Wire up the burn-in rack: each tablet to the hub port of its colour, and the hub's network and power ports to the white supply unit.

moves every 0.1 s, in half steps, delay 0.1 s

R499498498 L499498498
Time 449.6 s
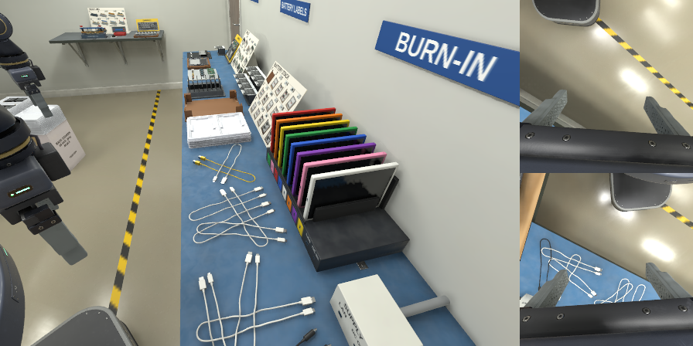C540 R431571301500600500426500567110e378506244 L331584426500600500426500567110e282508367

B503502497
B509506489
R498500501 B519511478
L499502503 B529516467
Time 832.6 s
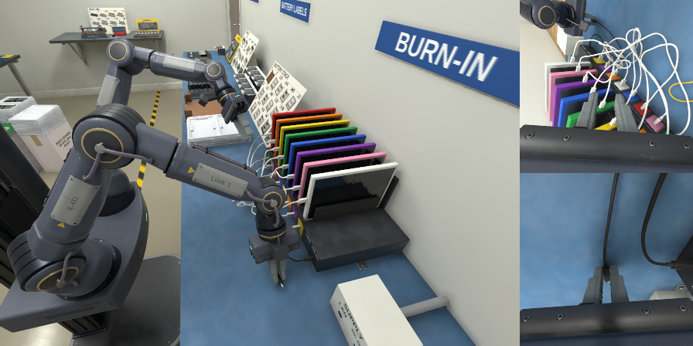C540 R514647322515593466592499538010e437553338 L493600415546561436463579549023e388554466

R510486467500486500500
R511488465500482500500
R512488464500476500500
R510490463500474500500
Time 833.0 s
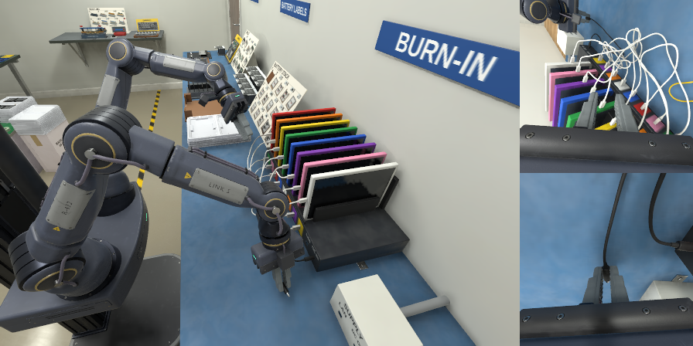C540 R517644315518593467589499546010e437552333 L493600415546561436463579549023e388554466

R508492464499474498500
R509494466499474498500
R510494472500476500500
R510496472500478500500
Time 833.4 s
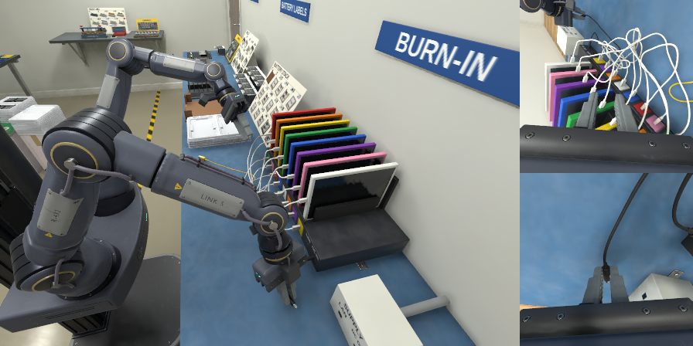C540 R519642307524593471578499563010e436550326 L493600415546561436463579549023e388554466

R510498472500478500500
R510500472500478500500
R512498474500478500500
R513498475500478500500
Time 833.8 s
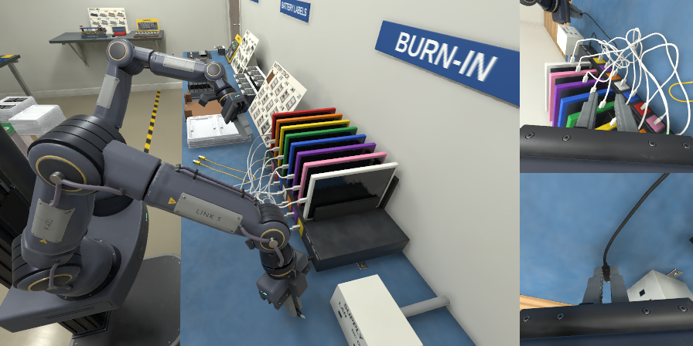C540 R521642302528593475566500575010e436550319 L493600415546561436463579549023e388554466

R511500476500480500500
R511500476502480499500
R510498479501480497500
R509498480499482498500
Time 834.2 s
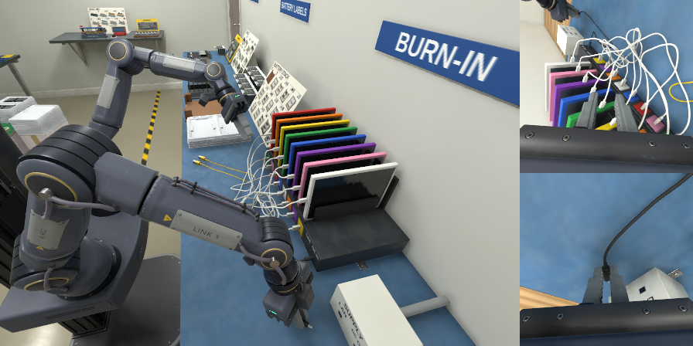C540 R524642296532593480554500584010e436551313 L493600415546562436463579549023e388554466

R507498486500486500500
R507498488500488500500
R503498491500492500500
R498498494500494500500
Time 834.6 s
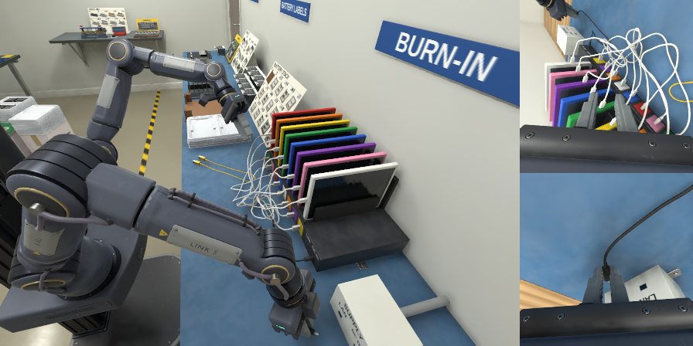C540 R526642293534593484544500590010e437552309 L493600415546562436463579549023e388554466

hold
hold
R500500500
hold
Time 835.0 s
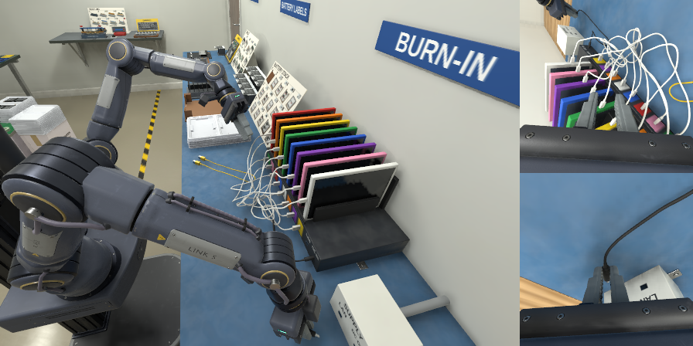C540 R527642292535593485541500591010e437552308 L493600415546562436463579549023e388554466

hold
hold
R499498498500496500500
R502498496500492500500
R507498493500486500500
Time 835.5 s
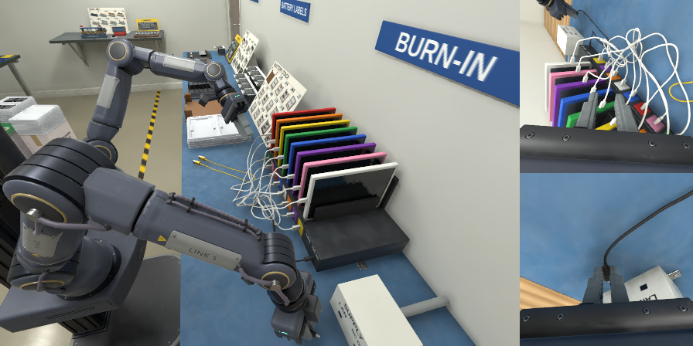C540 R527642292535593485539500592010e437552307 L493600415546562436463579549023e388554466

R511498488500480500500
R516498485500474500500
R518500484499468498500
R521502484501466497500
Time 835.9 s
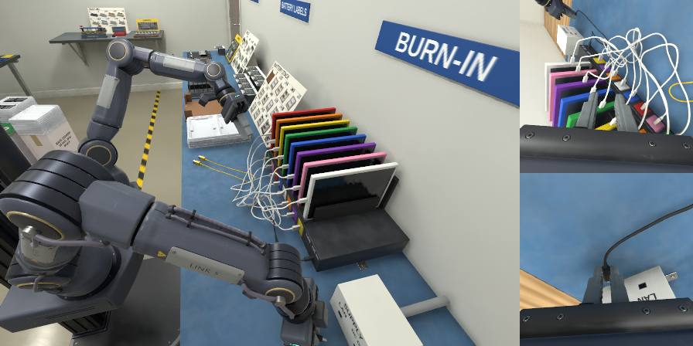C540 R530642289537593491524500597010e438554303 L493600415546562436463579549023e388554466

R522502486502468499500
R520502487500470500500
R520500487500470500500
R518500491500474500500
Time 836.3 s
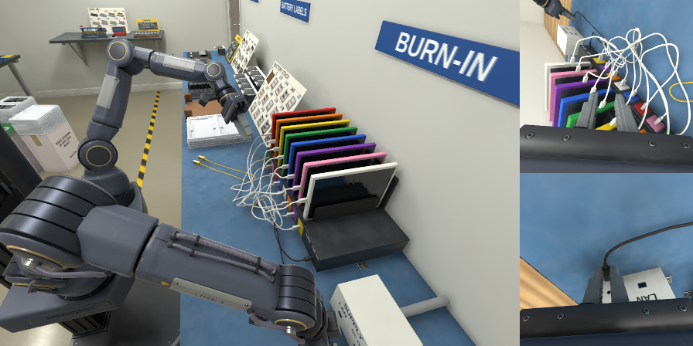C540 R535643286538593500500500600010e440558296 L493600415546562436463579549023e388554466

R519500493499478498500
R521502496499480498500
R521502496500482500500
R517500496500486500500
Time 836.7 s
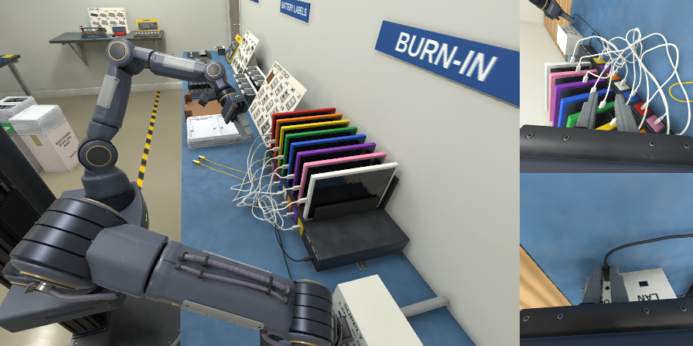C540 R540644285537592506483500599010e444563292 L493600415546562436463579549023e388554466

R513498499500490500500
R507498500500494500500
hold
hold
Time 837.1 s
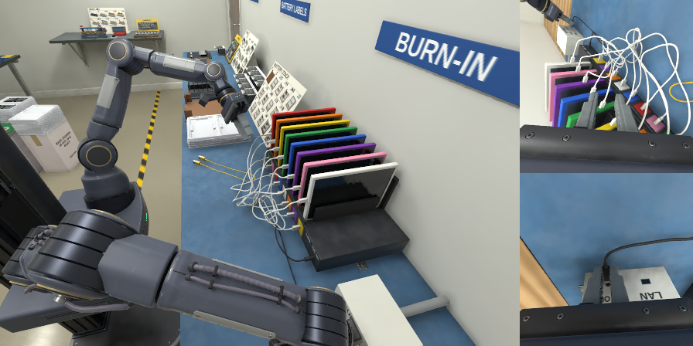C540 R542644284537593509477500597010e447567291 L493600415546562436463579549023e388554466

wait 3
R498498501
hold
hold
R498496501
hold
R501496502
hold
R501498502
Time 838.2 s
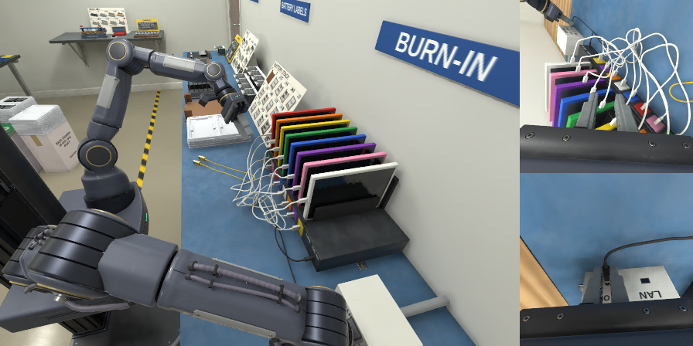C540 R543644285537593509477500597010e447567291 L493600415546562436463579549023e388554466

hold
R502498499
R502498499
R501498502
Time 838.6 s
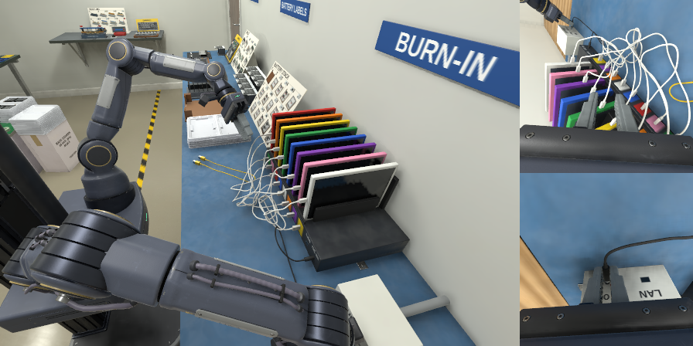C540 R543644285537593509477500597010e447568291 L493600415546562436463579549023e388554466

R501498502
R504498502
R506498501
R507498503
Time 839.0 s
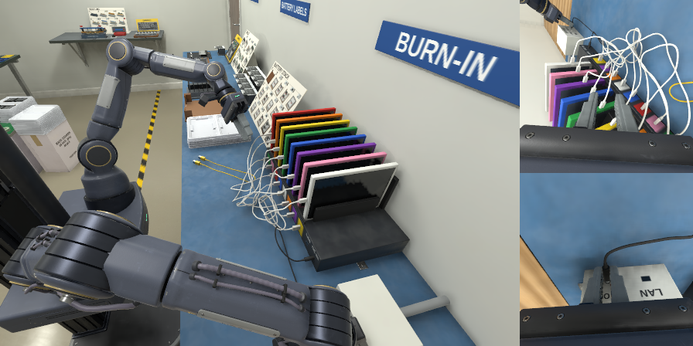C540 R544644285536593509477500597010e448569291 L493600415546562436463579549023e388554466

R507498503
R507498503
R509498503
R509498503
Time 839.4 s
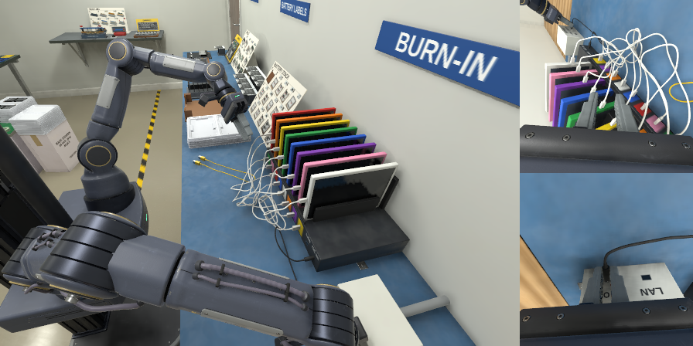C540 R545644285536593509477500597010e449569292 L492600415546562436463579549023e388554466

R512498504
R513498506
R513498506
hold
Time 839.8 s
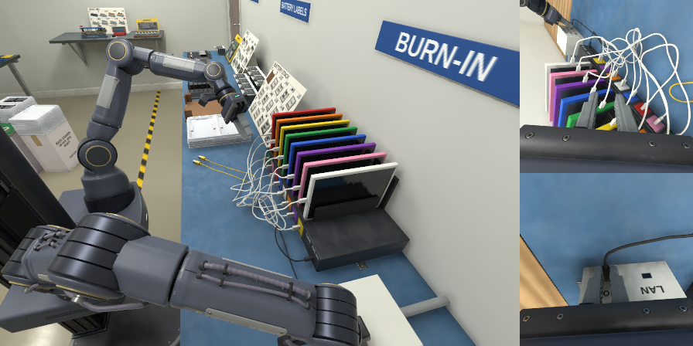C540 R546644285536593509477500597010e450571292 L493600415546562436463579549023e389554466

hold
hold
R504498502
R499498503
R497498502
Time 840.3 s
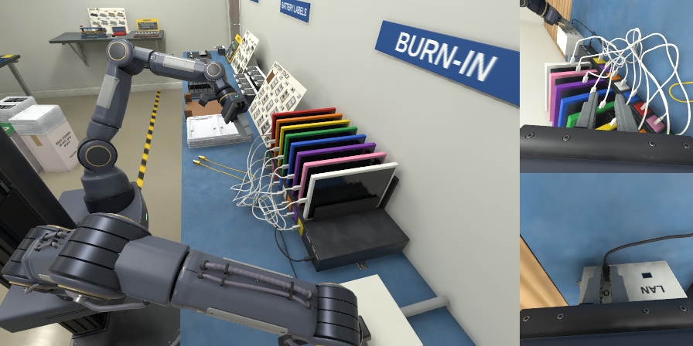C540 R546644285536593509477500597010e450571292 L493600415546562436463579549023e389554466

R494496502
R494496502
hold
hold
hold
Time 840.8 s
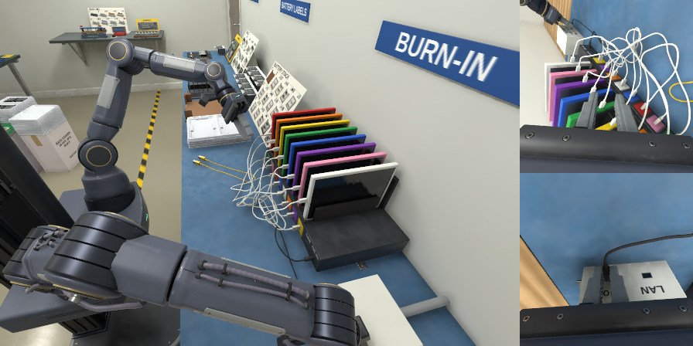C540 R546644285537593509477500597010e449569292 L493600415546562436463579549023e388554466

R497498502500500500515
R496498500500500500509
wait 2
R498496501
R497492499 L494500502502496499500
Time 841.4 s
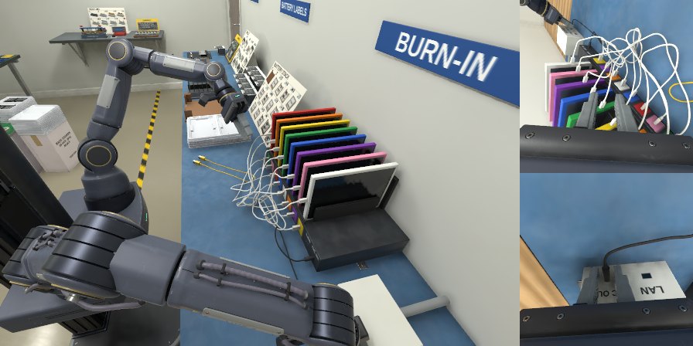C540 R545644285537593509477500597019e449569292 L493600415546562436463579549023e388554466

R494488499 L491500504503494501500
R489478498 L487498509504492502500
R487472499 L481500512505488504500
R486468497 L475502516506482506500
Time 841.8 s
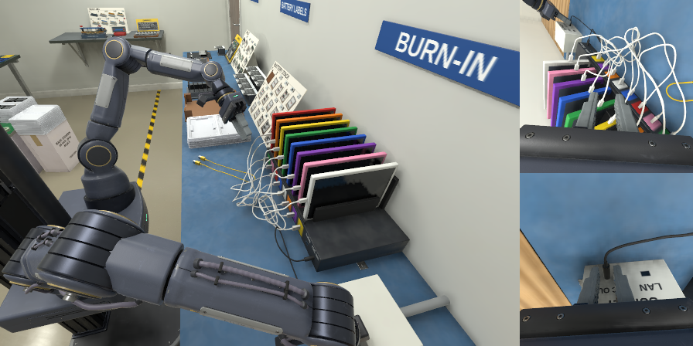C540 R545642285537593509477500597019e448568292 L491600415548563439461578549023e386552465

R484468498 L470502517507480507500
R481466500 L469504518508476509500
R479468504502498499500 L465504520509474511500
R472466508503498498500 L460504523510472512500
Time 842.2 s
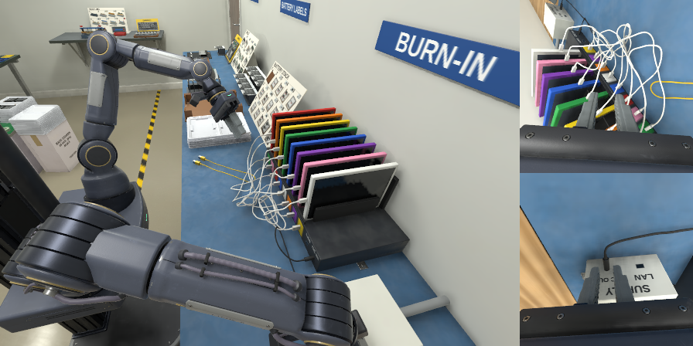C540 R541634285537592509477500597019e443563292 L485601419554569452448572546023e375545458

R465466515505498497505 L459506524510470512503
R460464523508498497500 L459506524509470513500
R459464524508498497500 L459506524509468513500
R454464525508500497500 L459508524508468516496
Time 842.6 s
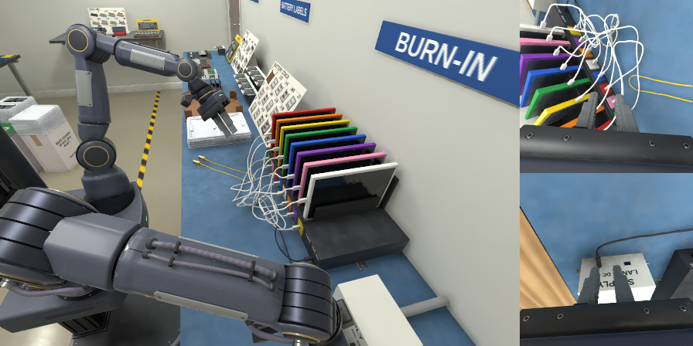C540 R535628288539591513476497597019e436557291 L477602424555577467434564538027e368542453

R451464527509498496503 L459508524507468515500
R450466532509498496500 L459508524505466516500
R450470532508498497500 L459508521505468516505
R452474536508498497500 L464510521503470515500
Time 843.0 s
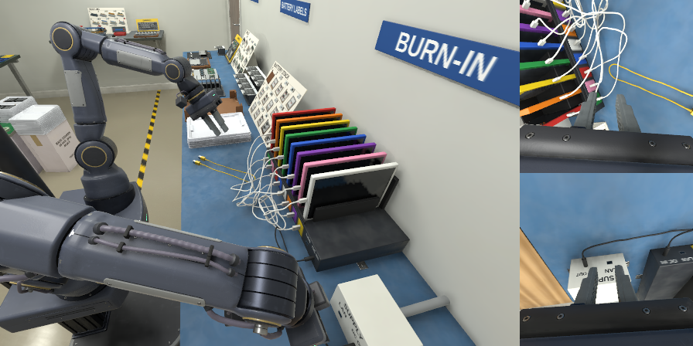C540 R525621293541589519475491596022e425550290 L469604429552584485419554523026e362540449

R456478538509498499500 L469510518501470513500
R457482540509498499500 L468512516503470515500
R458484539508498497500 L468514516503472515500
R459484543508498497500 L466516517500470514500
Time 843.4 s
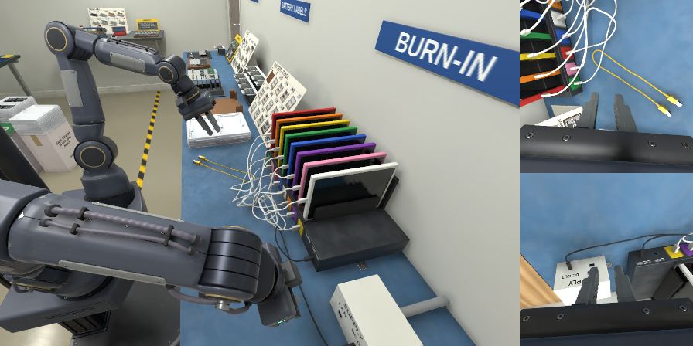C540 R515616301542587525473486595022e415545291 L462607433545589498411545505021e360540448

R457484551509496499500 L465520520498468516500
R451486557507496500500 L464522521498466516500
R451486560507496500504 L464524518496466517500
R448484564509496499500 L463526517495466515500
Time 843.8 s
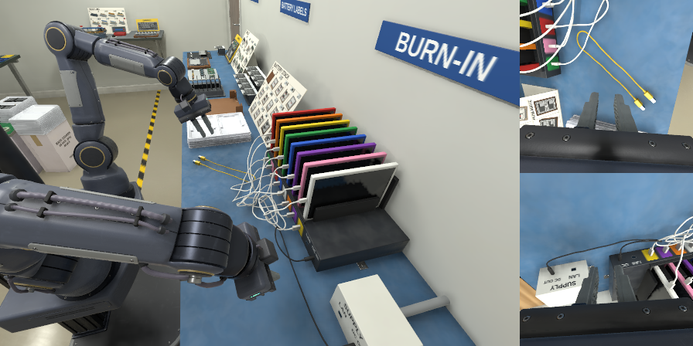C540 R506613312543585530471481594022e406542292 L455611437534594506408534483021e360540448

R449484568509496499500 L464528518495468515500
R447486570509496499497 L464528518495468515500
R448486571509496499500 L466528517494466513500
R448488574507496500500 L469528515493468512500
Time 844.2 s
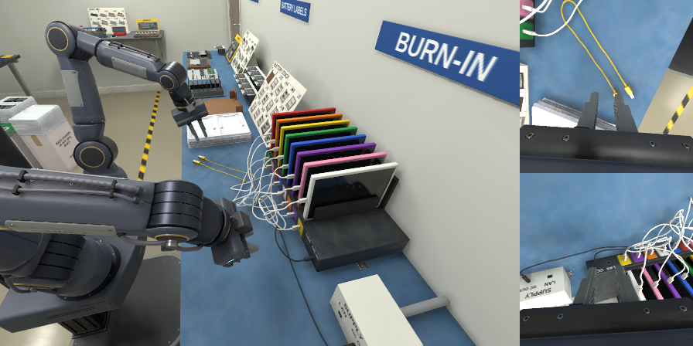C540 R495610327543583537468475592026e396540292 L447617441521597509412523459021e361540448

R447490577507496500500 L471526514493470512500
R447492577510496501500 L473526513492472510500
R450492575510494501500 L477526508494474509500
R455492574507494500500 L480524506493476507500
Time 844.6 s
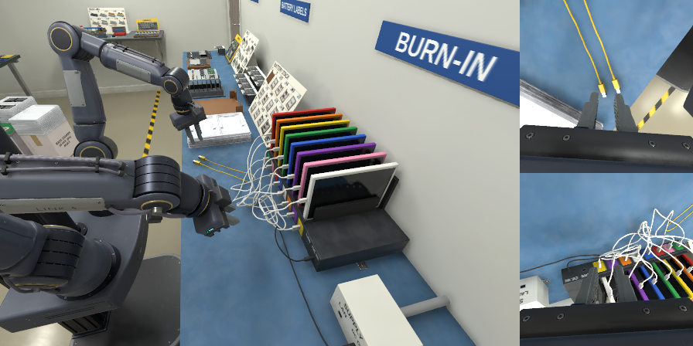C540 R483608345541580544466469589023e389539292 L441624444510599507424512437021e362540449

R457494570507496500500 L484522505494478506500
R456492569507496500500 L489522505496478505500
R458490565507496500500 L491520504495480503500
R462490563507496500500 L491520504495482503500
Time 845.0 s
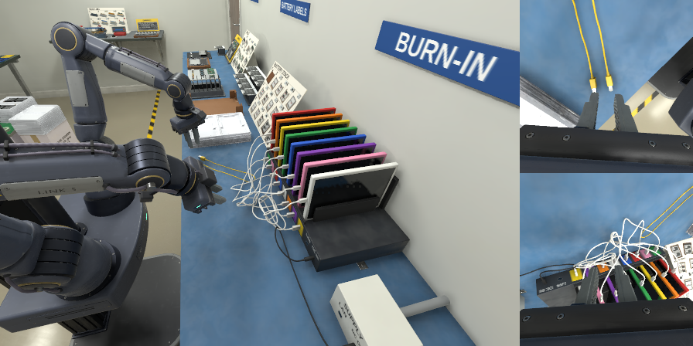C540 R474607360540578549463465586023e387539291 L438629445504600505435506424021e364540450

R463492557506496501504 L492520503497482502500
R469494551506498501500 L491520501497484502500
R474496541504498500500 L491518501497486502500
R475496535504498500500 L494518502497486502500
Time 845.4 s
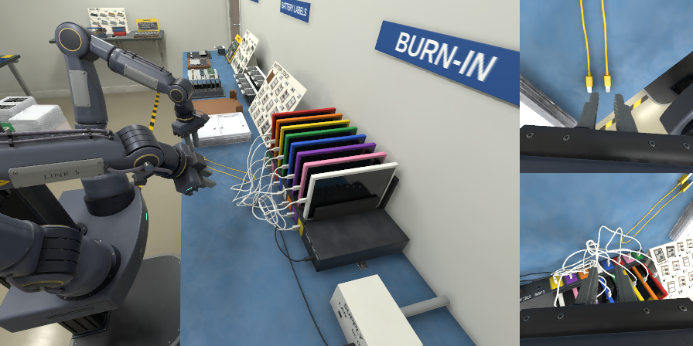C540 R468606371539576552462462584025e388539291 L437633446502600502444503417021e365541450

R479496530503498501497 L496516500497488502500
R487496520503498501500 L496510500498492501500
R494498513 L498506501500494500500
R496498505
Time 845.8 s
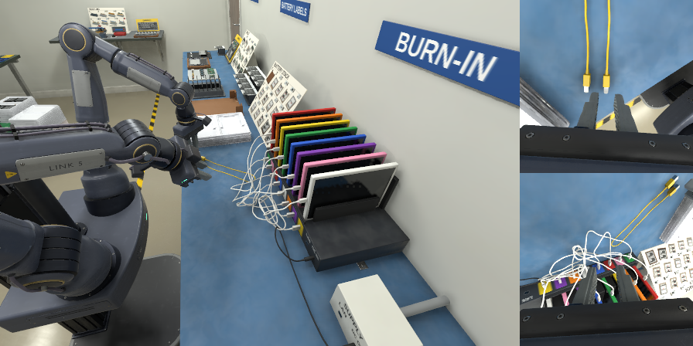C540 R464605377538575555461460583027e390539291 L436637446500600500452500413021e367541451

hold
R497498499
hold
hold
hold
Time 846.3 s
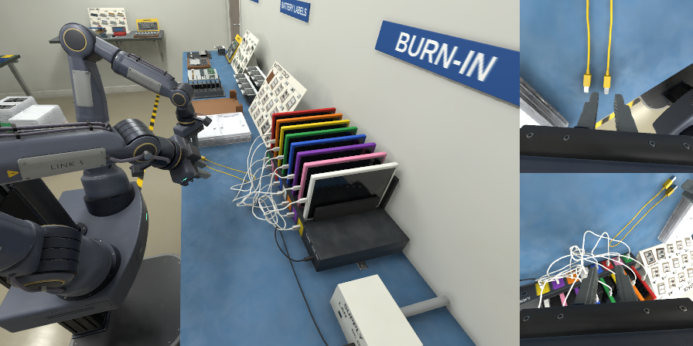C540 R464605378538575555460459582024e390539291 L436637446500600500453500412021e367541451

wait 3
R498500497
hold
R499498498
hold
hold
L494516499500498500500
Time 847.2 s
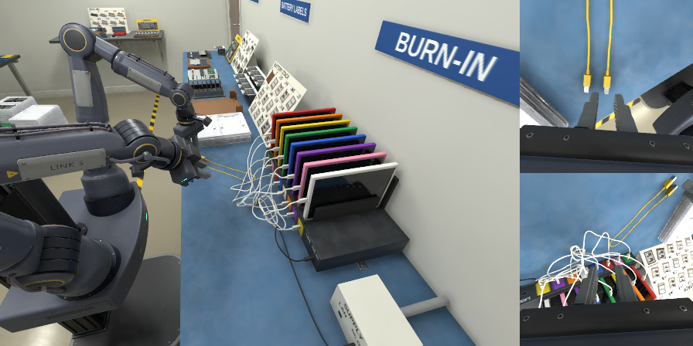C540 R464605378538575555460459582024e390539291 L436637447500600500453500412021e367541451

L493534500500496500500
L496544500500496500500
L496546500500496500500e524510518
L497538499
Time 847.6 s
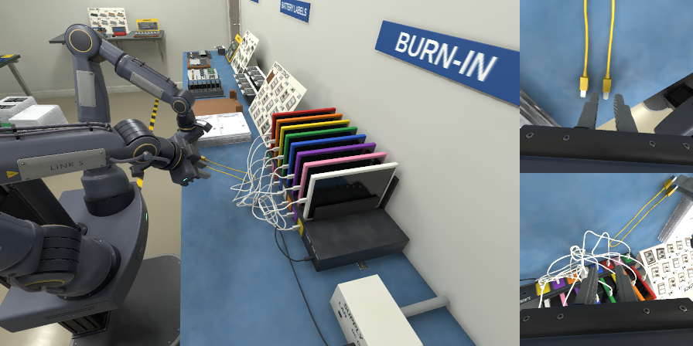C540 R464605378538575555460459582024e390539291 L435645447500600500455500411021e370542452

L497524499
L499514498
L499508498
L499504498
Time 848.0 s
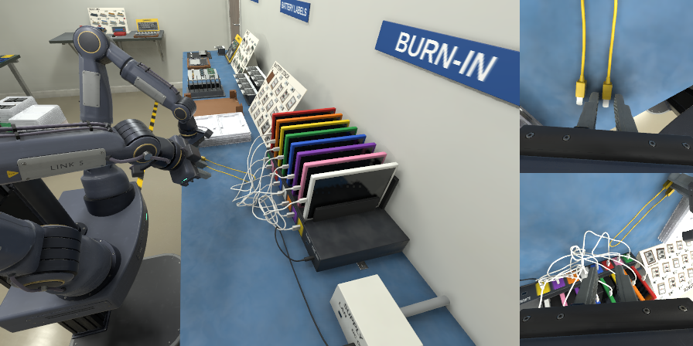C540 R464605378538575555460459582024e390539291 L435650447500600500455500410021e374543455

hold
hold
L497498499500500500494
hold
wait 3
